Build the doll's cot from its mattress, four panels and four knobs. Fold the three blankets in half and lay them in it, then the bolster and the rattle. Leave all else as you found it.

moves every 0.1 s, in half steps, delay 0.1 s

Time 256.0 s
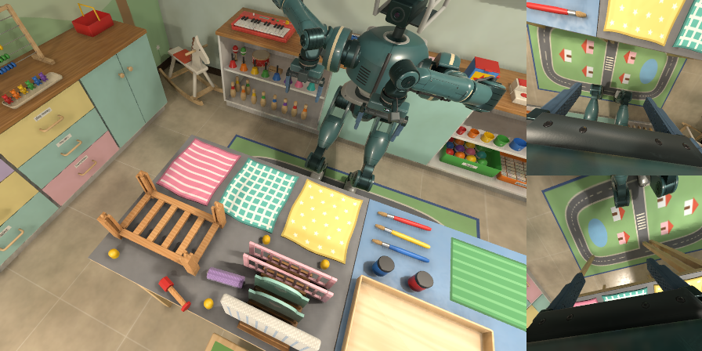C554 R541664463500600500590500456110e521604535 L594658409500600500410500544110e666623416

hold
R500496500 L500496500
R500482500e500482500 L500482500e500482500
R500466500e500464500 L500466500e500464500
R500452500e500454500 L500452500e500454500
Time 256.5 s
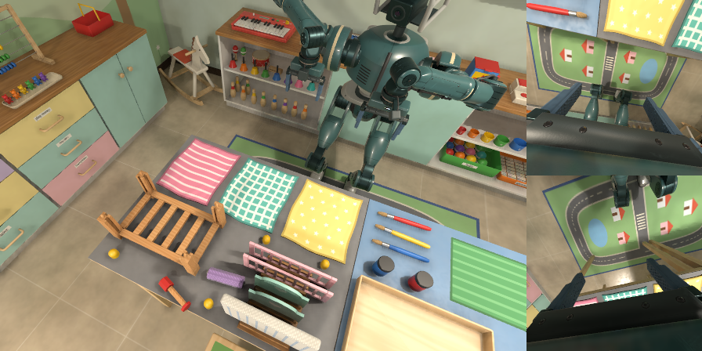C554 R541661463500600500590499456110e521603535 L594655409500600500410500544110e666622416

R500446500e503454501 L500446500e499452503
R500448500e503456501 L500448500e499454503
R500458500e500458500 L500458500e500458500
R500460500e500458500 L500460500e500460500
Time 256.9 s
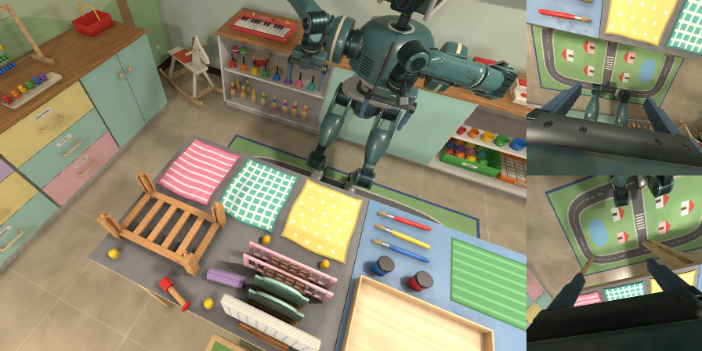C554 R541649463500600500590500456110e521591536 L594643409500600500410500544110e666610416

R500462500e500460500 L500462500e500460500
R500462500e500460500 L500462500e500462500
R500472500e497464499 L500472500e503466497
R500488500e496478499 L500488500e503480497
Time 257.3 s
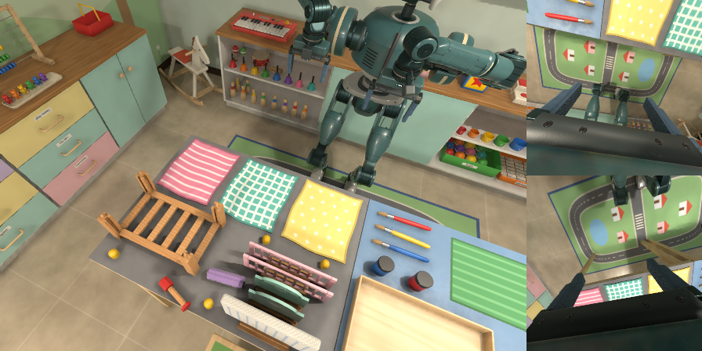C554 R541642463500600500590500456110e521583535 L594635409500600500410500544110e666602416

hold
hold
hold
hold
hold
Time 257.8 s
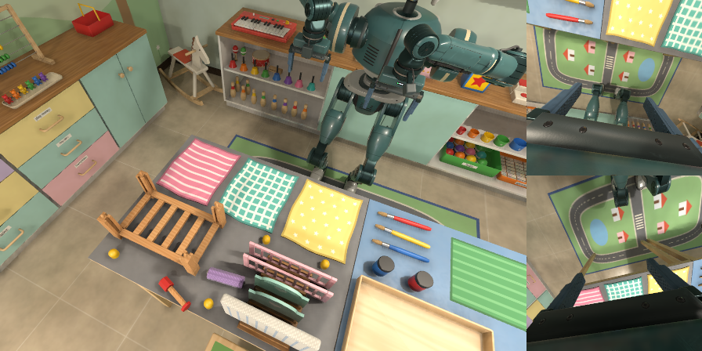C554 R541642463500600500590499456110e521582535 L594635409500600500410500544110e666601416

B501498502
B502496506
B504492511
B506489515
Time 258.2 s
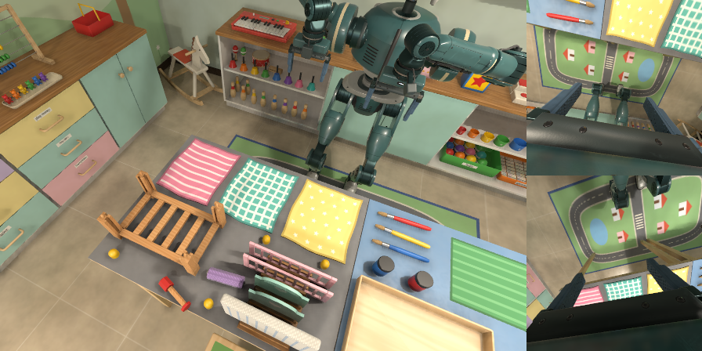C554 R540641462500600500590500457110e520582535 L594635408500600500410500543110e666601416

B508486519
B509483524
B511480528
B513478531
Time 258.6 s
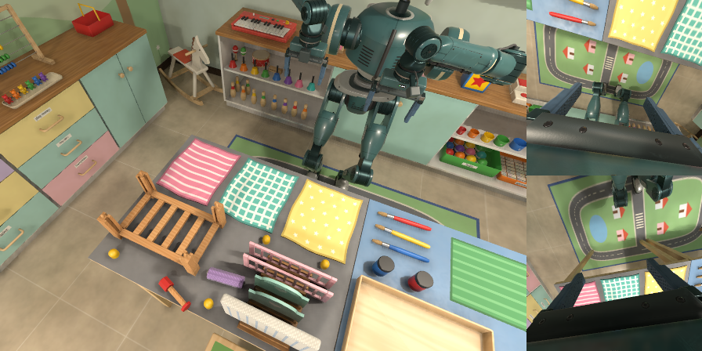C554 R537641456500600500593500463110e513582528 L594635405500600500407500538110e665601417

B514475535
B515473539
B517471542
B518469544
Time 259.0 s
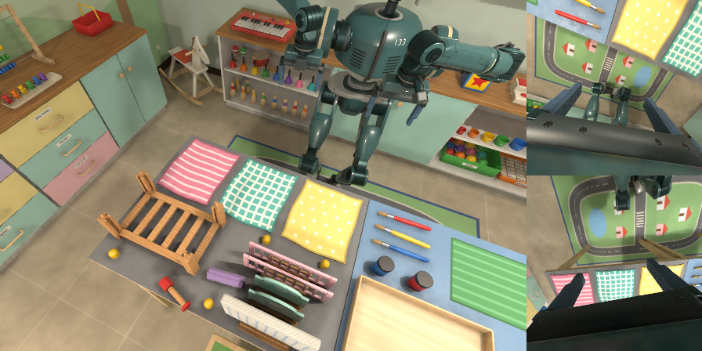C554 R532641444500600500596500473110e501582514 L594635401500600500404500527110e664601420

B519467547
B520465549
B521464551
B522463553
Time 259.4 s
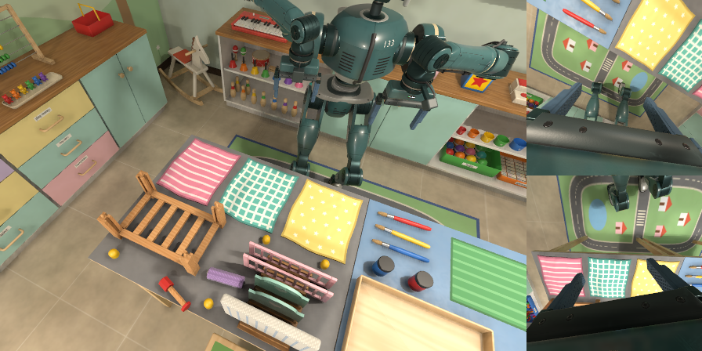C554 R527641429500600500599500487110e487582494 L595635394500600500401500514110e661601423

B523462554
B523461555
B523461555
B523461556
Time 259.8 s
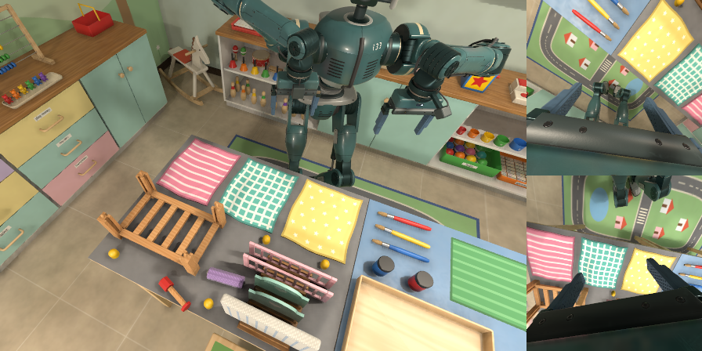C554 R525641410500600500600500503110e475582468 L597635387500600500400500497110e658601426

B523461556
B523461555
B522462554
B522463553
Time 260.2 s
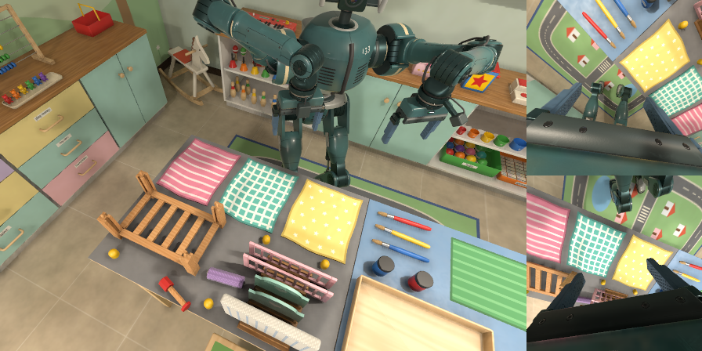C554 R525641391500600500598500519110e466582440 L601635380500600500402500481110e654601429

B521465551
B520466549
B519467547
B518468544
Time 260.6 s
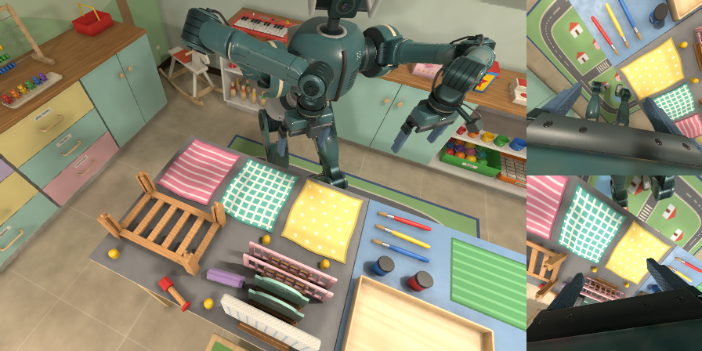C554 R529641374500600500594500534110e463582413 L605635375500600500406500466110e650601431

B517471541
B515473538
B514475535
B512478531
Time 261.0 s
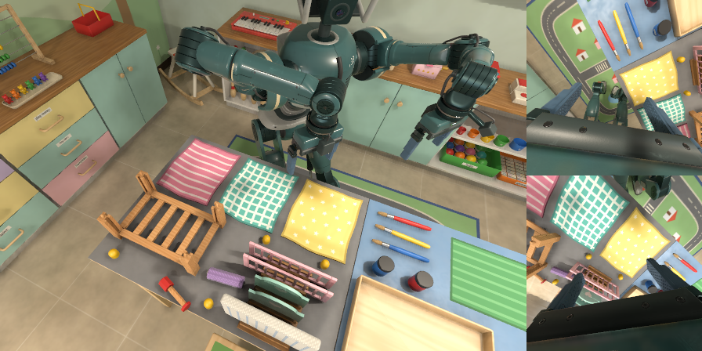C554 R533641361500600500589500545110e463582391 L609635371500600500411500455110e647601432

B511481527
B509484523
B508486520
B506489515
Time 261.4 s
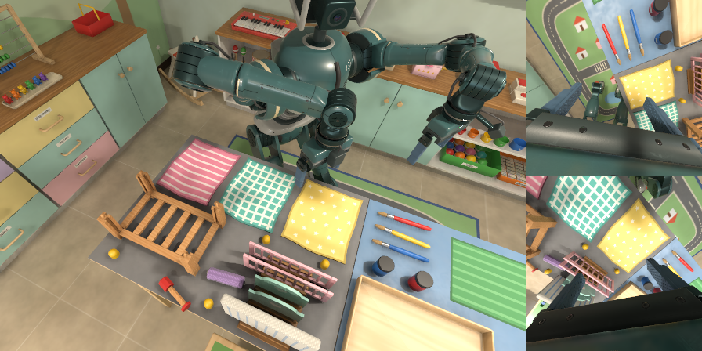C554 R537641353500600500586500552110e465582376 L611635368500600500414500449110e645601433

B504492511
B502496506
hold
hold
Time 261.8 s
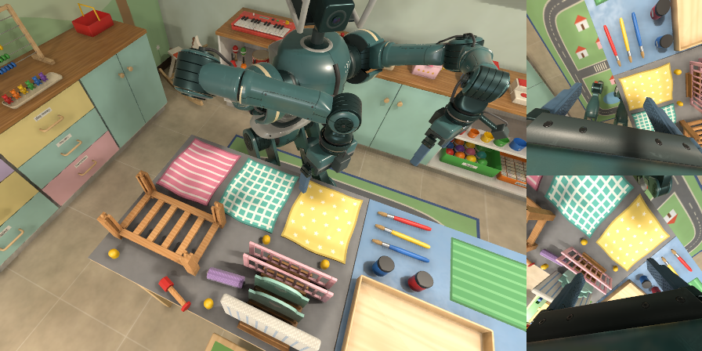C554 R538641350500600500584500554110e466582370 L612635368500600500416500446110e644601433

hold
hold
R489502487500514500500
R478504474500528500496
R474504467500536500500
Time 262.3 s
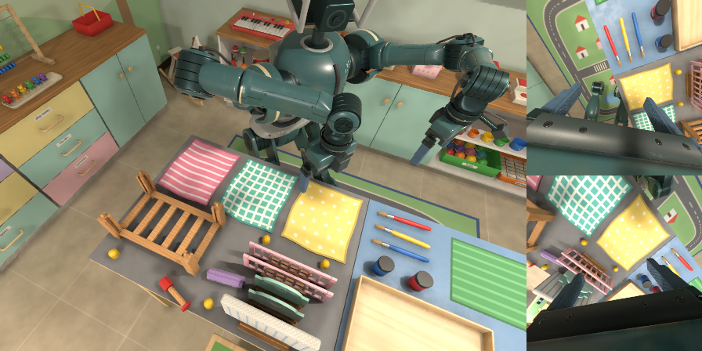C554 R538642349500600500586500551110e466582370 L613635368500600500416500446110e644601433

R473504465500536500496
R476506466500536500500
R476506466501536502500
R476508466499534503500
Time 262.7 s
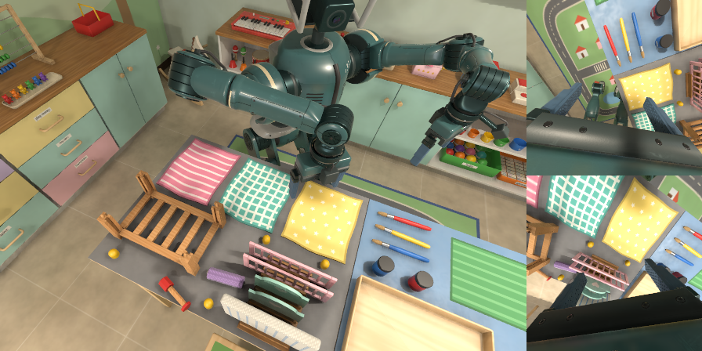C554 R532643342501600500596499527104e463583371 L612635368500600500416500446110e644601433

R476508466498534501496
R478508465500534500500
R478508465500534500500
R478510465500536500500
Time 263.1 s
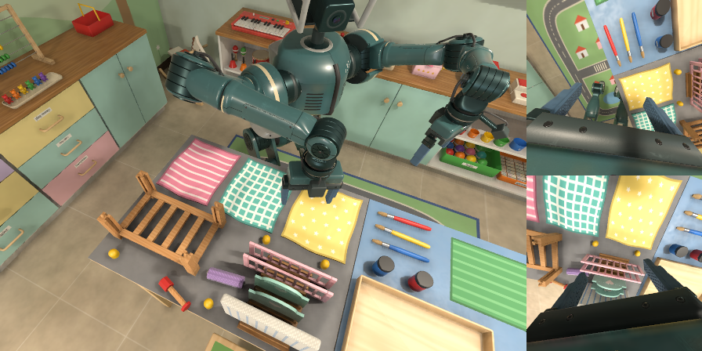C554 R527644334500600500600500501100e462584371 L612635368500600500416500446110e644601433

R478508465498536501495
R478508465498534501500
R480510465500534500500
R480510465500534500500
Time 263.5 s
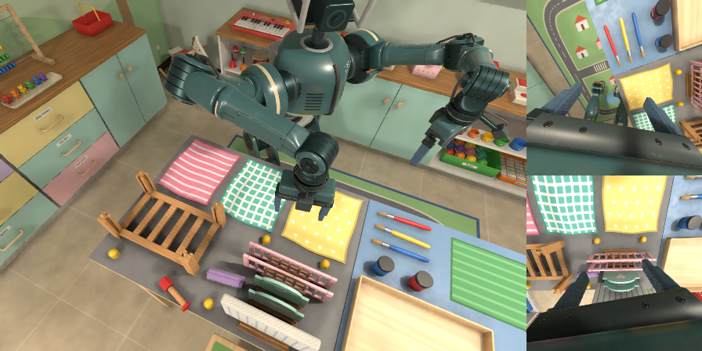C554 R523646327500600500597500476095e462585370 L612635368500600500416500446110e644601433

R480512465500534500496
R480512465498534501500
R480512465498536501497
R481510464498536501500
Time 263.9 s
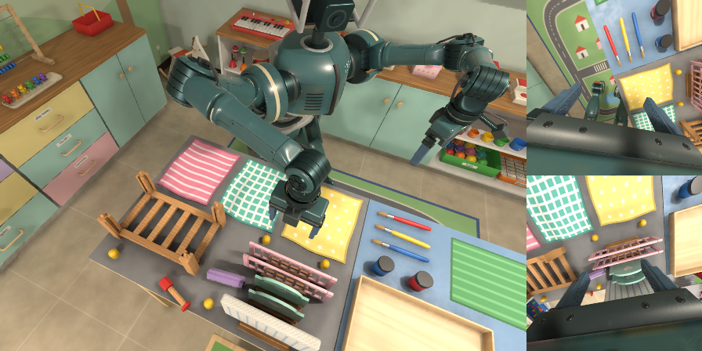C554 R518648319500600500588500452091e462586369 L612635368500600500416500446110e644601433

R481512464500534500500
R481512464500534500500
R481512464500534500495
R483514463499534498500
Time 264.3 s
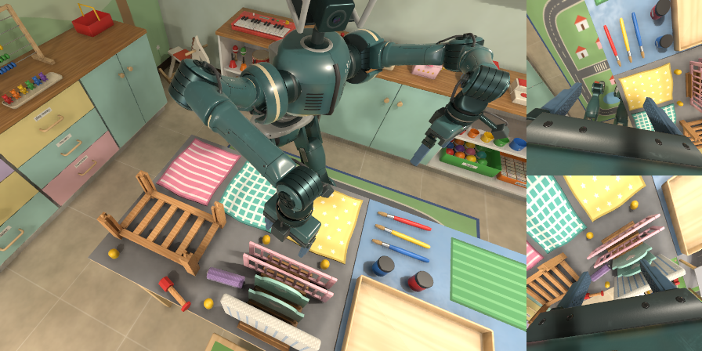C554 R514651312500600500572500431088e465586367 L612635368500600500416500446110e644601433

R485514463499534496497
R485516463501534496500
R485516463501534496500
R485516463500534494500
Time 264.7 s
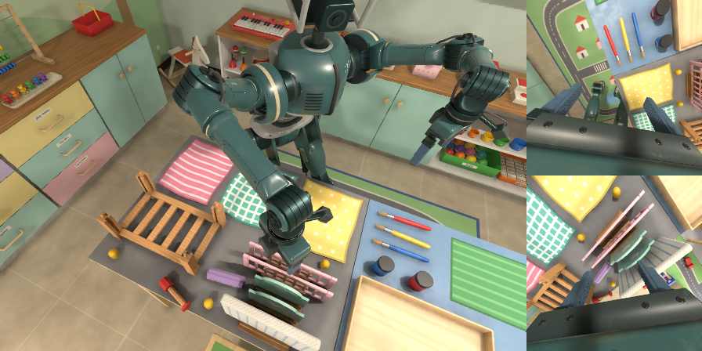C554 R511654304503600500552499415080e467588364 L612635368500600500416500446110e644601433

R486518465500534494495
R486518465499534492500
R487518462499534492497
R489518461499534492500
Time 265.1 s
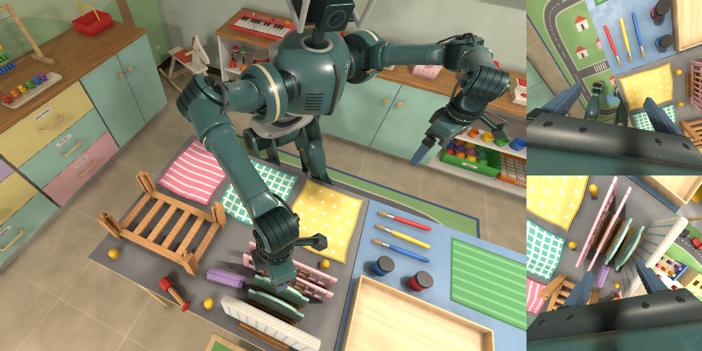C554 R508657296508600500528498404075e468591361 L612635368500600500416500446110e644601433

R490520463499534492497
R490520463499532492500
R490520463499532492500
R491520461499532490500
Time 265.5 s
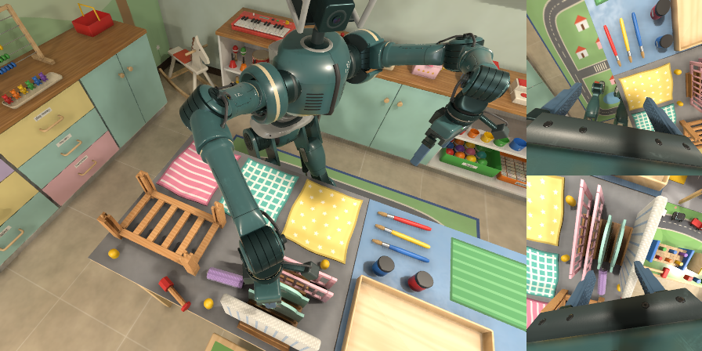C554 R506662288513599498504497400069e470595357 L612635368500600500416500446110e644601433

R491520461501532489495
R491522461501534489500
R492522463499534492497
R492522463499532492500
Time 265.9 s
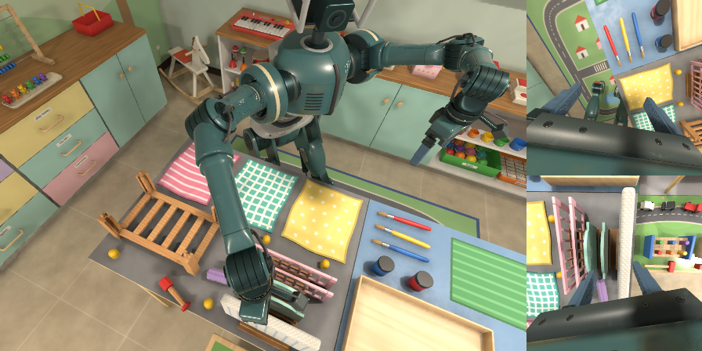C554 R504666279520598494479498402064e472601354 L612635368500600500416500446110e644601433

R492520465499530492500
R496514476498520494500
hold
hold
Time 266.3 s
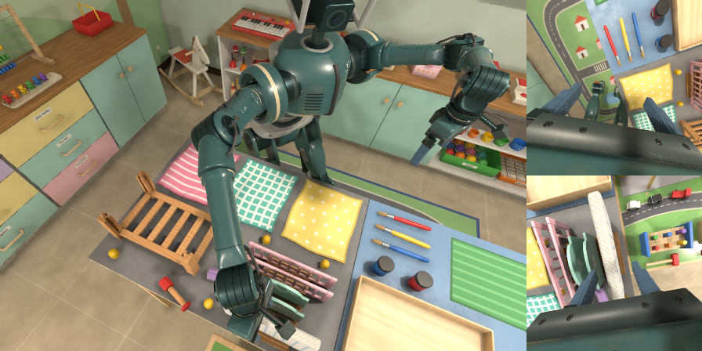C554 R502670272524597490459500409061e475606351 L612635368500600500416500446110e644601433

R498498501
hold
hold
R508512506500500500497
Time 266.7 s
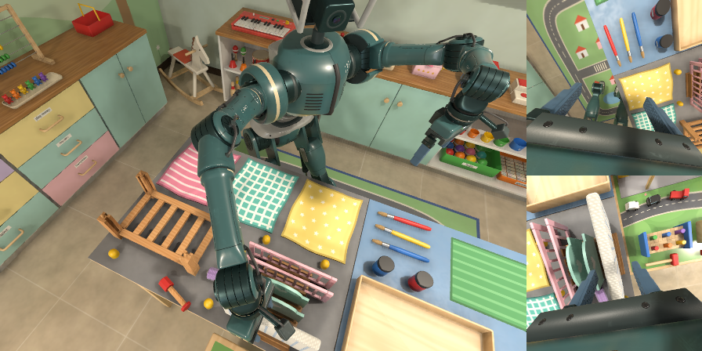C554 R502670272524597489459500409061e475605351 L612635368500600500416500446110e644601433

R515524508500500500493
R515532508
R513534502500500500496
R508534499
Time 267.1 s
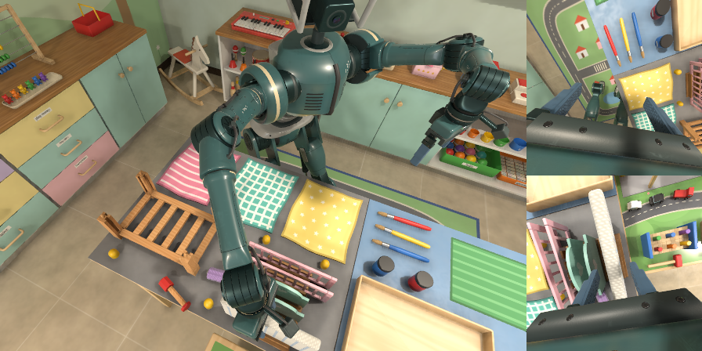C554 R505676274523597489459500409050e475606351 L612635368500600500416500446110e644601433

R508532497
R504522499
hold
hold
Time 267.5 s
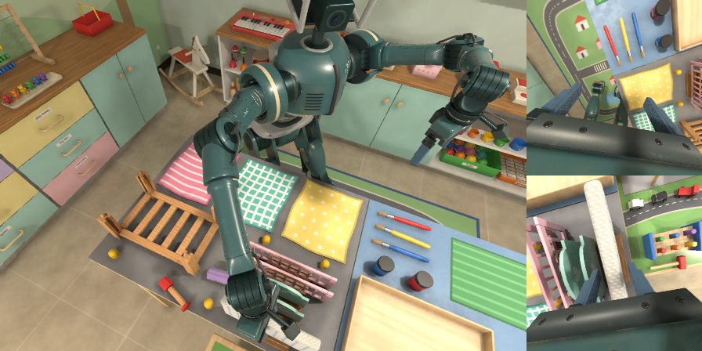C554 R506681273524597489459500409050e476608350 L612635368500600500416500446110e644601433

hold
R500500500500500500460
R500500500500500500460
R500500500500500500460
R500500500500500500460
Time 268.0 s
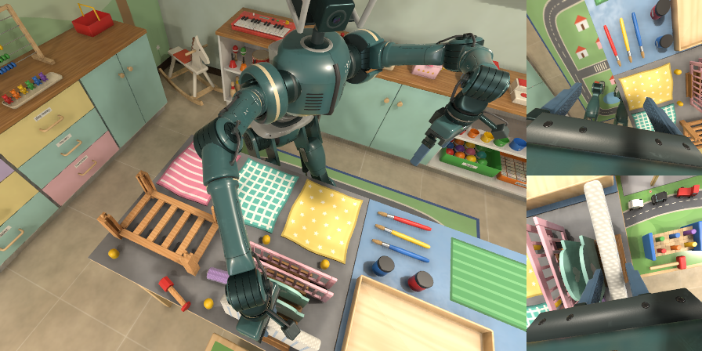C554 R506681273524597489459500409036e476608350 L612635368500600500416500446110e644601433

hold
hold
hold
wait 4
Re491510499
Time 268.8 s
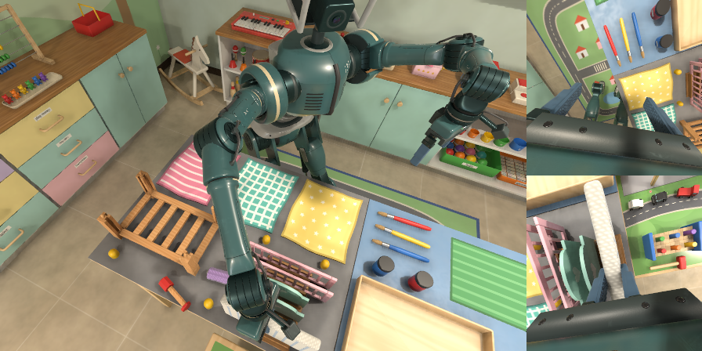C554 R506681273524597489459500409024e476608350 L612635368500600500416500446110e644601433

Re483518499
Re482520498
Re483518499
R498470501
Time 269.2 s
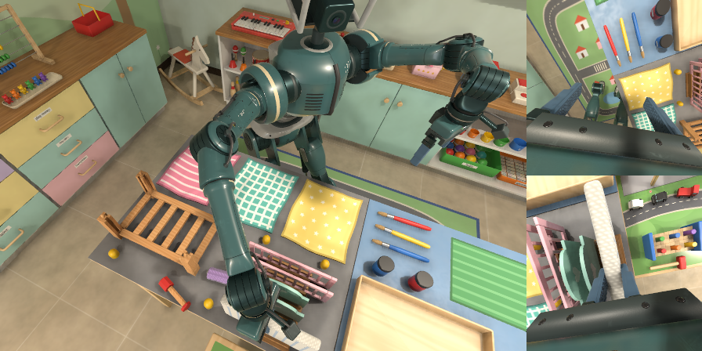C554 R506680273524597489459500409024e473611350 L612635368500600500416500446110e643601433

R500430500
R497402505
R491398510498500501500
R474408522493500504500
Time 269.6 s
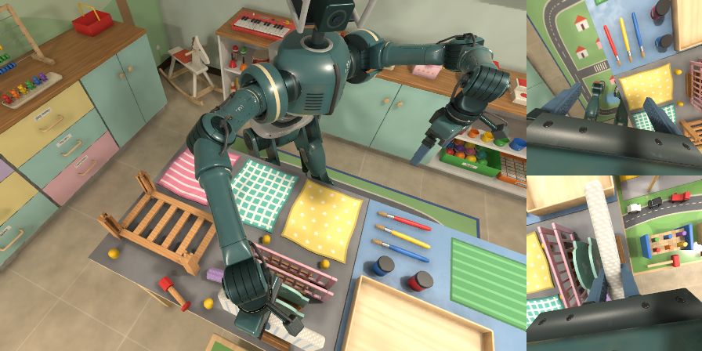C554 R506665274524597489459499409024e472608351 L613635368500600500416500446110e644601433

R459418535487500506500e434464548
R444430546484500508500
R436442553482500508500
R433462559482500508500
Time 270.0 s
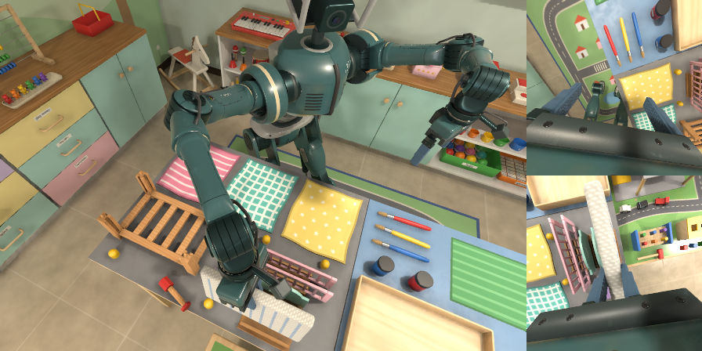C554 R494647283518595476459485410024e454600365 L612635368500600500416500446110e643601433

R432482561480500511500e398558562
R434498560482500510500e406610547
R441504556484500508500e432658523
R448504553484498508500e471684501
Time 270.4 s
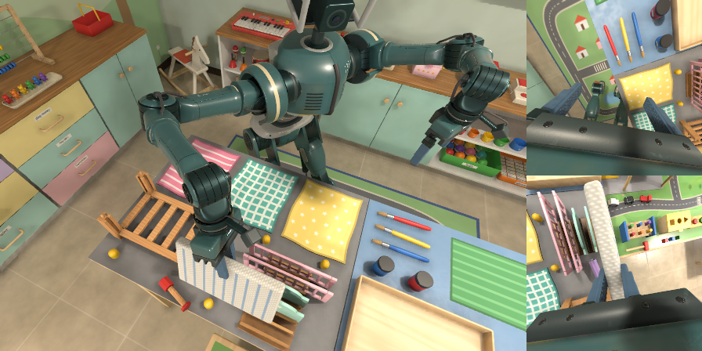C554 R482645294513592464461471413024e438612374 L612635368500600500416500446110e644601433

R442502560482498510500e502690499
R432504567480500511500e515656512
R426506574480502511500e511624532
R426506574480502511500e498588551
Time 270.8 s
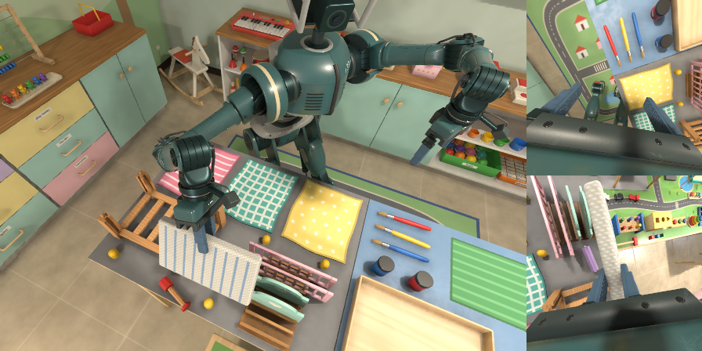C554 R469644307508586450464455418023e436650375 L613635368500600500416500446110e644601433

R426504574479502511500e487566568
R426504576479502513500e486560577
R429506577479500513500e496562575
R431506576477500512500e510568573
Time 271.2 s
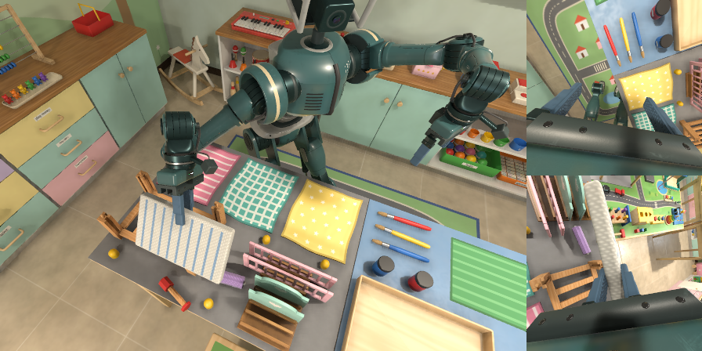C554 R454645323500577436467439428023e435667388 L612635368500600500416500446110e644601433

R435516575477500512500e516572585
R439526576477500512500e518566610
R443536574477500512500e524560640
R445542574477500512500e543556650
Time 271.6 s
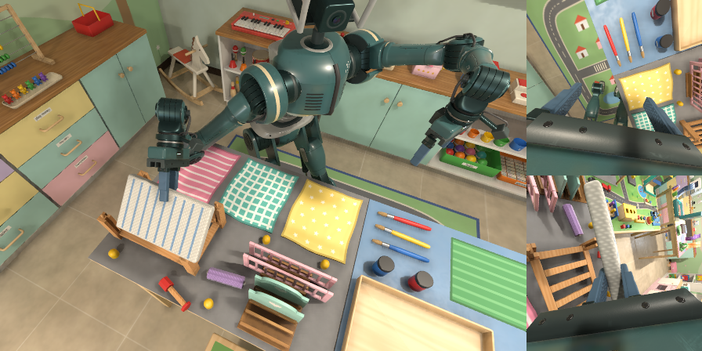C554 R441649339494563423473425440023e438682407 L612635368500600500416500446110e644601433

R449546572477500512500e573562629
R455546566479500511500
R474532541485500507500
hold
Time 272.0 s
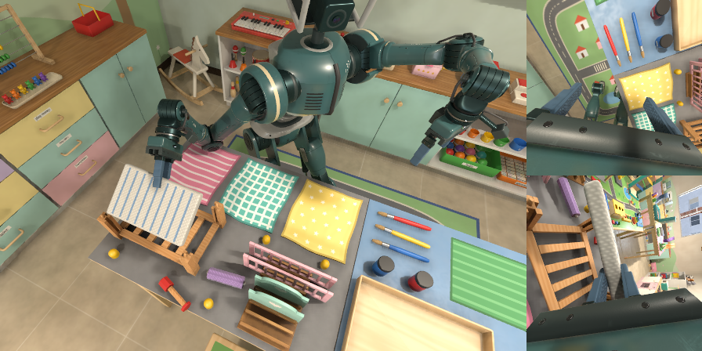C554 R430658353489549414479414454023e452695433 L612635368500600500416500446110e644601433

hold
hold
R500500500
L500496500
Re508496504 L500490500e500492500
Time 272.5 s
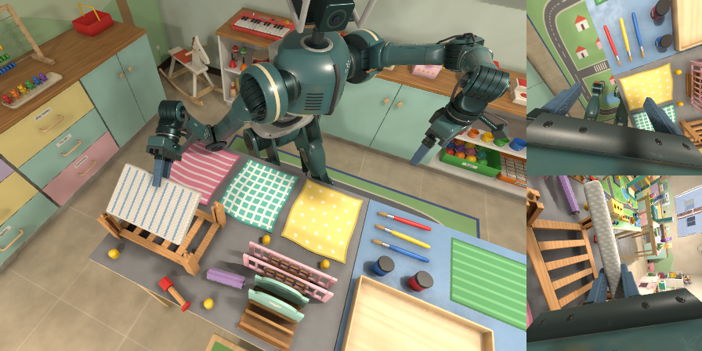C554 R430659353489548413479413454023e455697435 L612635368500600500416500446110e644601433

R500502500e517492507 L500484500e500482500
Re526488508 L500478500e500476500
Re529486509 L500472500e500472500
Re532480512 L500468500e500468500
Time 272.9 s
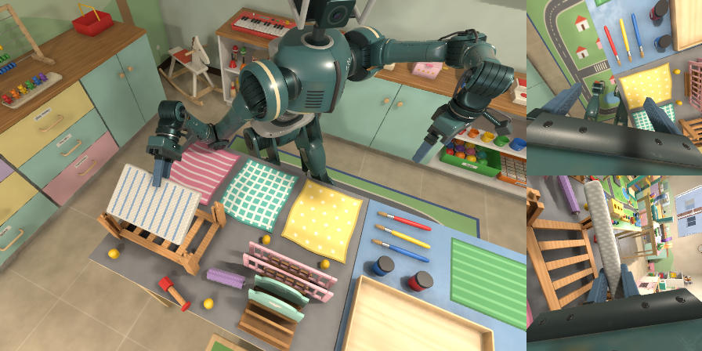C554 R430659353489548413479413454023e458695436 L612632368500600500416500446110e643598433

Re536478513 L500464500e500462500
Re540476512 L500460500e500460500
R501502502e540474512 L500458500e500460500
Re538472512 L500458500e500460500
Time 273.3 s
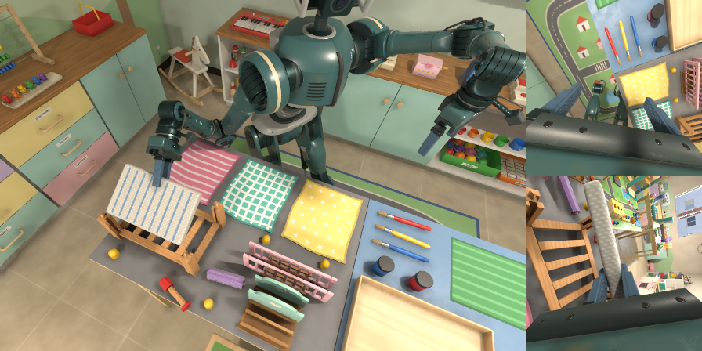C554 R430659353489548413479413455023e465690439 L612624368500600500416500446110e643590433

Re535470509 L500460500e500460500
Re534468507 L500460500e500460500
Re534466507 L500462500e502460499
Re530470507 L500466500e502464499
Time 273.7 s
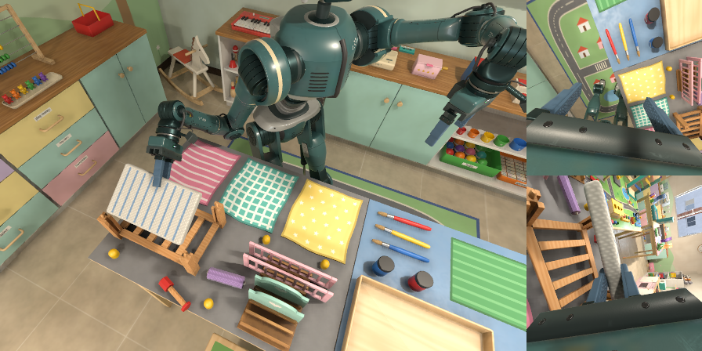C554 R430659353489548413479413455023e473684441 L612615368500600500416500446110e643581433

R503500501e523474505 L500472500e501470502
Re518480504 L500478500e500478500
R500498500 L500484500e500484500
L500490500e500490500
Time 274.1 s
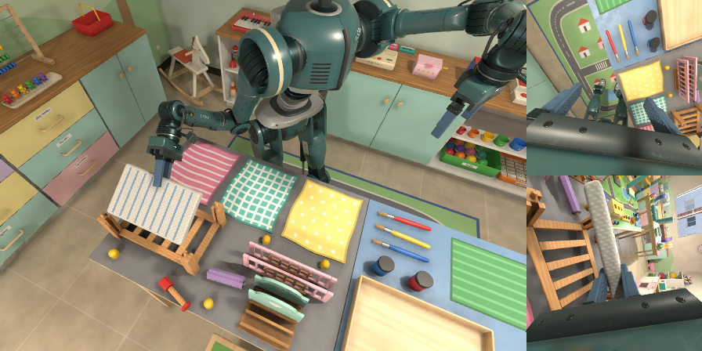C554 R430659353489548413479413455023e479679442 L612609368500600500416500446110e643575433

hold
hold
hold
Re492494509
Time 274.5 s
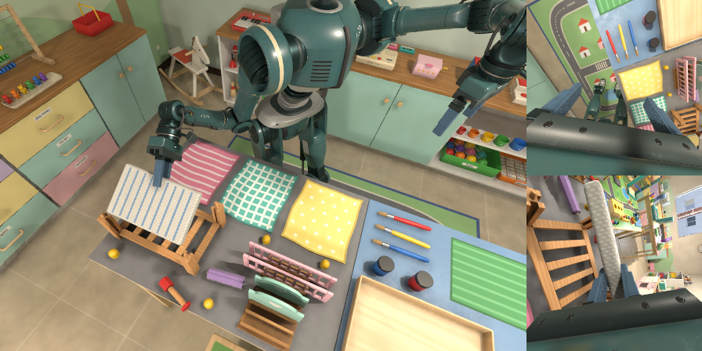C554 R430659353489548413479413455023e480678442 L612608368500600500416500446110e643573433

Re480482534
Re468470555
R499500503e464462561
Re463458559
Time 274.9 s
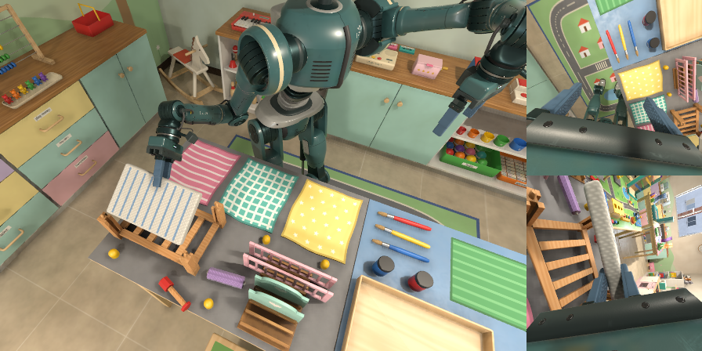C554 R430659353489548413479413454023e476674449 L612608368500600500416500446110e643573433

Re462454555
R500498500e461450553
Re462446549
R498508501e471454539
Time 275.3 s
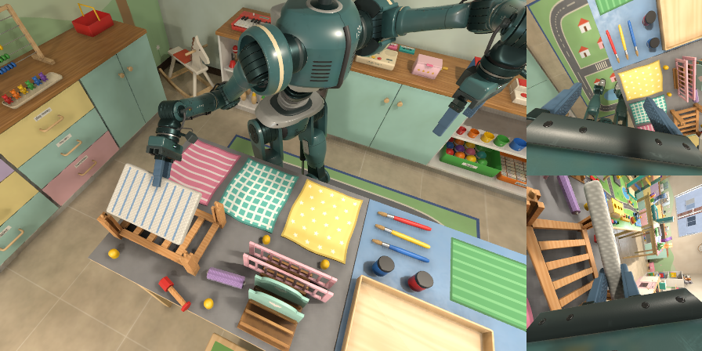C554 R430659353489548413479413454023e468665461 L612608368500600500416500446110e643573433

R494534500e494480521
R490556497e514504504
R492566494501500502500e522516497
R496570495e521518493
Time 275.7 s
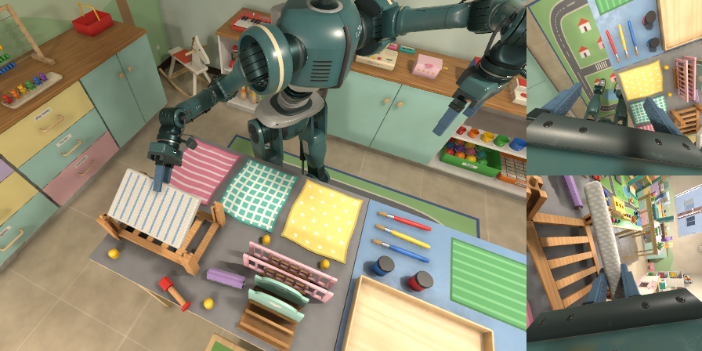C554 R429667353488548413480413455024e466660466 L612608368500600500416500446110e643573433

R497574492e518516490
R496570493499498498500e516514490
R497568492e513514489
R498560494e509512490
